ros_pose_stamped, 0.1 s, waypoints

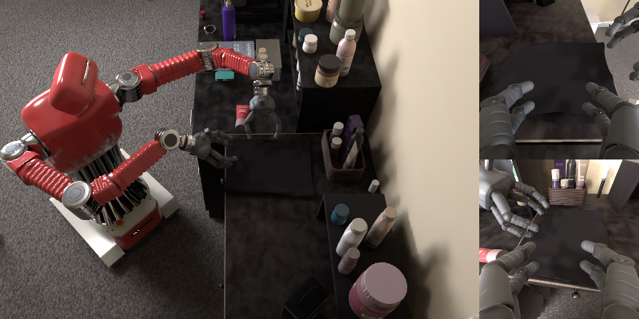R 623 299 88, 52 70 -50, 80 -60 0, 71, tips 18 -44 147, 18 43 147, -18 43 147, -18 -43 147. L 654 445 72, 55 -51 -66, -73 -68 -7, 81, tips 19 49 147, 18 -48 147, -18 -49 147, -18 48 146. Camera 1248 -284 1300, -39 40 -83, 72 70 0
right_pose: {position: {x: 0.6227, y: 0.2994, z: 0.0877}, orientation: {x: -0.772, y: -0.390, z: -0.448, w: 0.224}}
right_gripper: {position: 0.0713}
right_thumb: {thumb_x: 0.0184, thumb_y: -0.0443, thumb_z: 0.1469}
right_index: {index_x: 0.0184, index_y: 0.0430, index_z: 0.1467}
right_middle: {middle_x: -0.0184, middle_y: 0.0433, middle_z: 0.1469}
right_ring: {ring_x: -0.0184, ring_y: -0.0431, ring_z: 0.1466}
left_pose: {position: {x: 0.6543, y: 0.4450, z: 0.0720}, orientation: {x: 0.831, y: -0.375, z: 0.390, w: 0.134}}
left_gripper: {position: 0.0814}
left_thumb: {thumb_x: 0.0186, thumb_y: 0.0495, thumb_z: 0.1466}
left_index: {index_x: 0.0184, index_y: -0.0479, index_z: 0.1465}
left_middle: {middle_x: -0.0184, middle_y: -0.0491, middle_z: 0.1466}
left_ring: {ring_x: -0.0184, ring_y: 0.0484, ring_z: 0.1464}

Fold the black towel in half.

right_pose: {position: {x: 0.6358, y: 0.2889, z: 0.0870}, orientation: {x: -0.767, y: -0.401, z: -0.446, w: 0.230}}
right_gripper: {position: 0.0625}
right_thumb: {thumb_x: 0.0184, thumb_y: -0.0432, thumb_z: 0.1469}
right_index: {index_x: 0.0184, index_y: 0.0410, index_z: 0.1467}
right_middle: {middle_x: -0.0184, middle_y: 0.0423, middle_z: 0.1469}
right_ring: {ring_x: -0.0184, ring_y: -0.0411, ring_z: 0.1466}
left_pose: {position: {x: 0.6464, y: 0.4334, z: 0.0755}, orientation: {x: 0.854, y: -0.309, z: 0.400, w: 0.120}}
left_gripper: {position: 0.0731}
left_thumb: {thumb_x: 0.0186, thumb_y: 0.0505, thumb_z: 0.1466}
left_index: {index_x: 0.0184, index_y: -0.0459, index_z: 0.1465}
left_middle: {middle_x: -0.0184, middle_y: -0.0471, middle_z: 0.1466}
left_ring: {ring_x: -0.0184, ring_y: 0.0464, ring_z: 0.1464}
